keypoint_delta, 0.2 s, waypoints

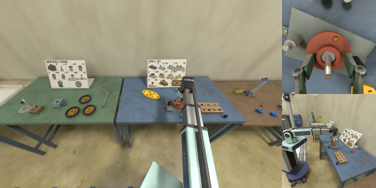R 338 648 546, 0 100 0, -90 0 -43, 63. Base. Camera 716, 0 71 70, 100 0 0

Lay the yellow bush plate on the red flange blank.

R500467499 B500500500
